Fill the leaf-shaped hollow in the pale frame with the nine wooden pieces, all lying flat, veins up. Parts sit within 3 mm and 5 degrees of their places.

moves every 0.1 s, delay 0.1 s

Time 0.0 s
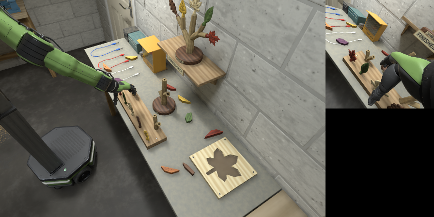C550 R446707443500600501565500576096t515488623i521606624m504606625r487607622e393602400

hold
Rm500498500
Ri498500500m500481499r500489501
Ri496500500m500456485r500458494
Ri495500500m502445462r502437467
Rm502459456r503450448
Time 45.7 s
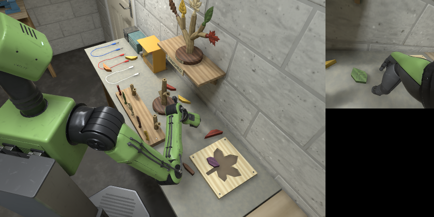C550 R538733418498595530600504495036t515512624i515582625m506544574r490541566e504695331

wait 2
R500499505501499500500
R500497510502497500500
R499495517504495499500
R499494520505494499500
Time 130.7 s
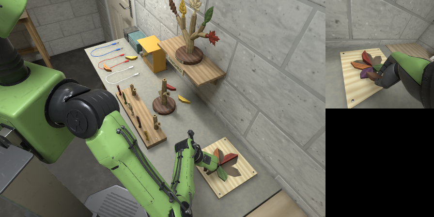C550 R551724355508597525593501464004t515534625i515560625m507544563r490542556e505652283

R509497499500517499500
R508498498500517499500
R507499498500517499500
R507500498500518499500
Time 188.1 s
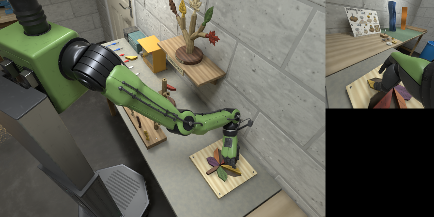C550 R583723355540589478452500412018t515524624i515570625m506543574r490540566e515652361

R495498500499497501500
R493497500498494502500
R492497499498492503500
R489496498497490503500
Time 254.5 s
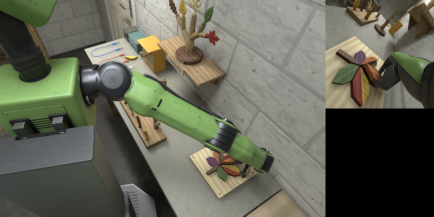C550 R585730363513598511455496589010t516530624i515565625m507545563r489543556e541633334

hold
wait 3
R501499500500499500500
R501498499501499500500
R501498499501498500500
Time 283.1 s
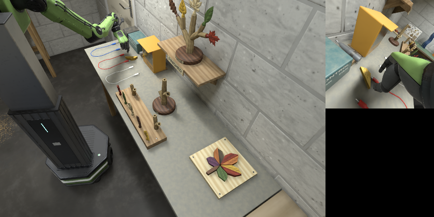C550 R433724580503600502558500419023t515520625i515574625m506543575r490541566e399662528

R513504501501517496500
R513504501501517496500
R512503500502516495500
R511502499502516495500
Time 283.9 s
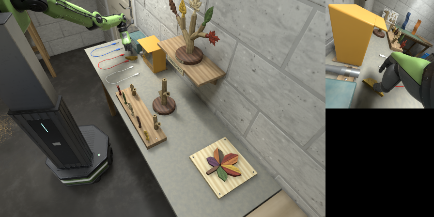C550 R443726579516599502518499402023t515520625i515574625m506543575r490541566e399651543

hold
hold
hold
hold
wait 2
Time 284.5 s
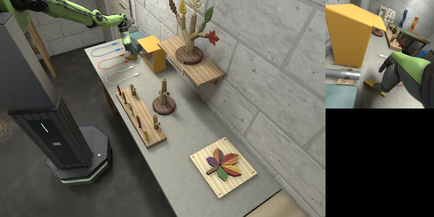C550 R443726579517598502515500401023t515520625i515574625m506543575r490541566e399649545

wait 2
R500501500
R500508500e500508500
R500517500e500517500
R500524500e500522501
R500525501e499522502
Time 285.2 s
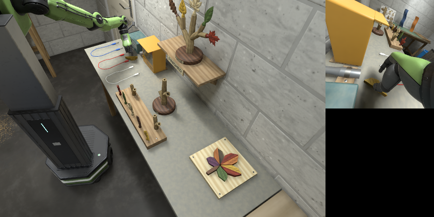C550 R443731579517598502515500401023t515520625i515574625m506543575r490541566e399653545

R500524501e500522501
R500519501e500523499
R500510500
hold
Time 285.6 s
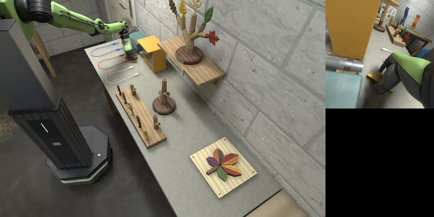C550 R443740579517598502515500401023t515520625i515574625m506543575r490541566e399662545

hold
hold
hold
hold
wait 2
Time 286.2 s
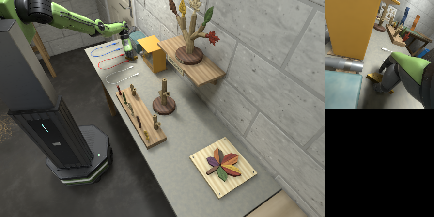C550 R443740579517598502515500401023t515520625i515574625m506543575r490541566e399663545

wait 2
Rt501502500
Rt501506500i500495500
R500501500t500506500
Rt500505500
Rt500505500i500495500
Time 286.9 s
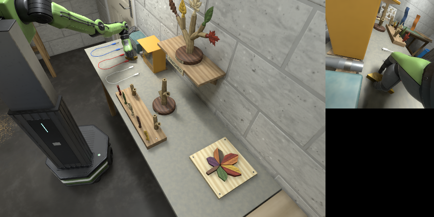C550 R443741579517598502515500401016t515526625i515570625m506543575r490541566e399663545

Rt500505500
Rt500505500i500495500
Rt500502499i500497499
Rt500506498i500493498m500500498r500500499
Rt500510497i501489497m500500497r500500497
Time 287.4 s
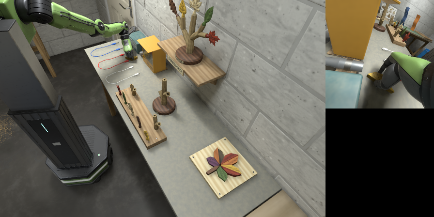C550 R443741579517598502515500401012t515529625i515568626m506543575r490541566e399663545

Rt501512497m500500497
Ri502489497m500500497r500500497
Rt501512497m500500497r500500497
Rm500500497
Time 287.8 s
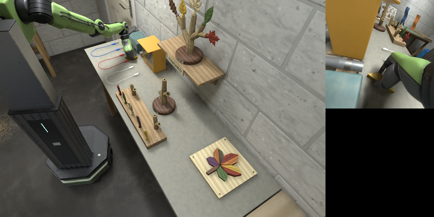C550 R443741579517598502515500401011t515529624i515566625m506543571r490541563e399663545

Rm500500497r500501497
hold
Rm500500497r500501497
hold
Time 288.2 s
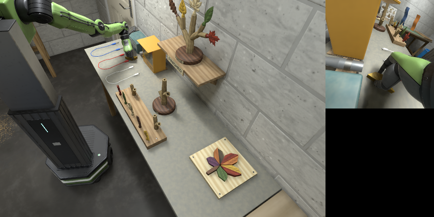C550 R443741579517598502515500401011t515529624i516566625m506543567r490542559e399663545

Rm500500497r500501498
hold
hold
Rm500501499r500501499
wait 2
R500499500
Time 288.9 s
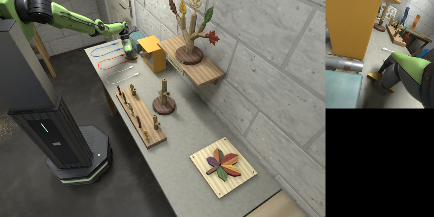C550 R443741579517598502515500401011t515529624i516566625m506544563r489544556e399663545

R500495500e500496500
R500487500e500488500
R500479500e500481500
R499475500e500478500
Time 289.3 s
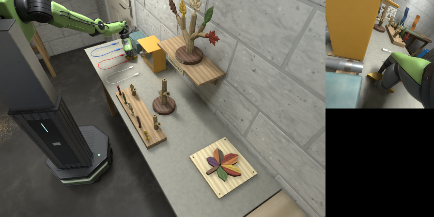C550 R444738579517598502515500401011t515529624i516566625m506544563r489544556e399661545

R499477499e500477500
R499482499e499479501
R500491500
hold
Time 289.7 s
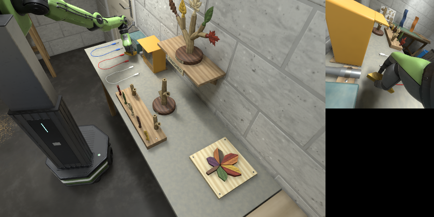C550 R443729579517598502515500401011t515529624i516566625m506544563r489544556e399652545

hold
hold
R500499500
Rt503512497m500501499
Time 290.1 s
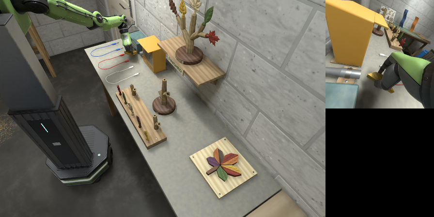C550 R444729579517598502515500401011t515529624i516566625m506544563r489544556e399651545

hold
R499499500500498500500
R499499499500496499500
R498499498500494499500
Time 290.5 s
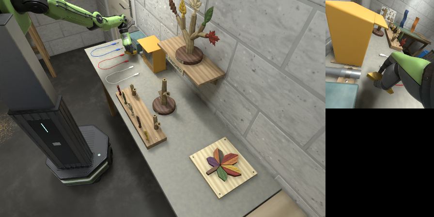C550 R443728579517598502517500401012t517529624i516566625m506545562r489544556e399652544

R497498498500492499500t500512497
R497497499501491499500
R496498499502490499500
R496498499503489498500
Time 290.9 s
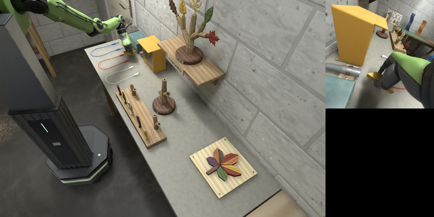C550 R442727579519598505528500404012t516529624i516566625m506545562r489544556e400658537

R495497498503487498500
R495496498504487498500
R494496498504487498500
R493496498505486498500
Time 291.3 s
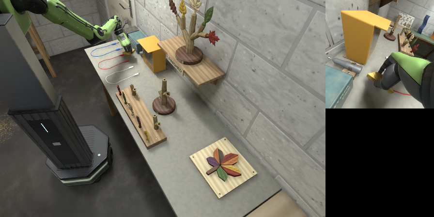C550 R440726578520597514545503411012t516529624i516566625m506545562r489544556e401664526

R492495497505485498500
R491493496505484498500
R491492496505484498500
R491492496505484498500
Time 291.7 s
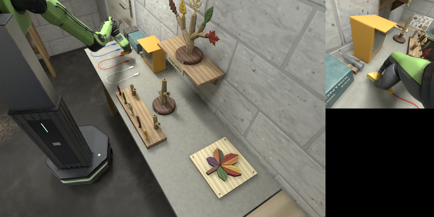C550 R437723577518595525563508423012t516529624i516566625m506545562r489544556e404667514

R490491495505484498500
R489490494505484498500
R489489494505484498500
R490489494504483498500
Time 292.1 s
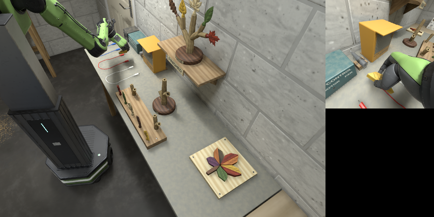C550 R433719575514592535580510440012t516529624i516566625m506545562r489544556e408667502

R490489493504483498500
R491488493504483498500
R489488493503483498500
R488487493502483498500
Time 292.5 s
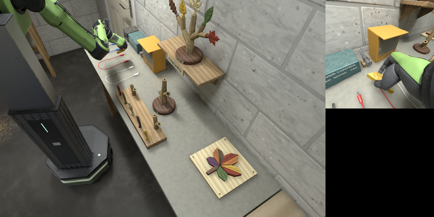C550 R429714573508590543592510462012t516529624i516566625m506545562r489544556e414664491

R487486492502483498500
R487486492501483498500
R486487493501483498500
R486487494500483498500
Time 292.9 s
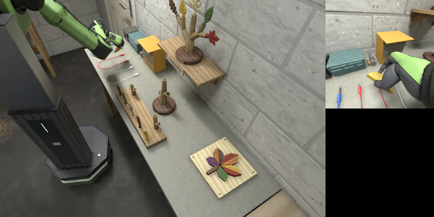C550 R423708570500589546599507486012t516529624i516566625m506545562r489544556e421657482

R486487494500483497500
R485487494499483497500
R484487493499483497500
R485488493498483497500
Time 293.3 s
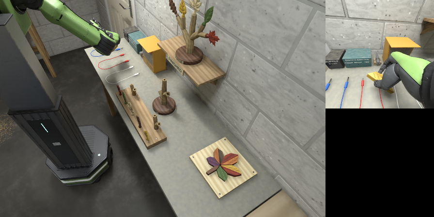C550 R417703568493589545599503511011t516529624i516566625m506545562r489544556e428648478

R485489493498483497500
R485490494497484497500
R485491494497484497500
R484491494497483497500
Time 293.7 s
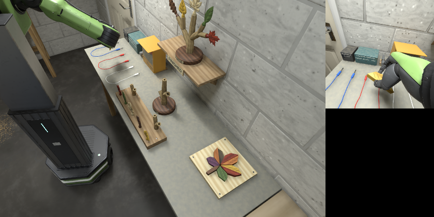C550 R411698565487591539594499534011t516529624i516566625m506545562r489544556e434638479

R484491493496483497500
R484492493496484496500
R485493494496486497500
R488494496497488497500
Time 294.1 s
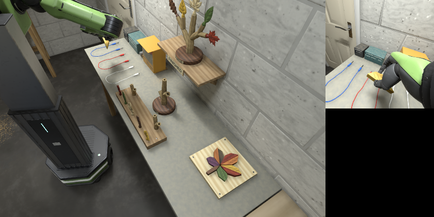C550 R404695562483594531583497555011t516530624i516566625m506545562r489544556e439627483

R492496497498491498500
R494497497498493499500
Re503491506
R498499499499498500500
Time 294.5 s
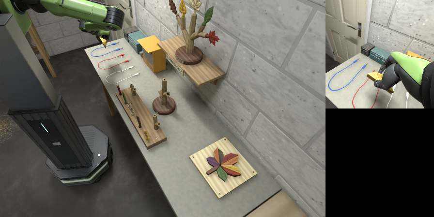C550 R401693561482595526576497565011t516530624i516566625m506545562r489544556e442620488

hold
R500500500
hold
B499500505
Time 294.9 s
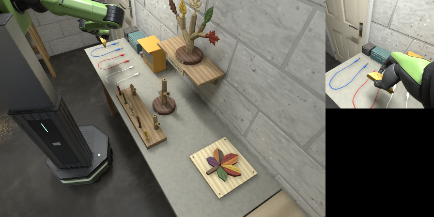C550 R401693561482595525575497566011t516530624i516566625m506545562r489544556e442618488

B496500516
B493500531
R499499500500500499500 B490500544
B487499556
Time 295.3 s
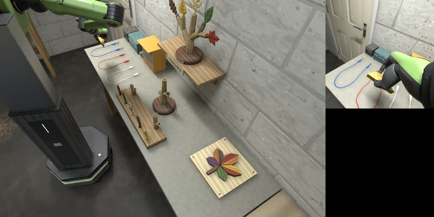C550 R396693563480595524571497570011t516530624i516566625m506545562r489544556e442618492

R498500500 B485499565
B484499572
B483499576
B482499579
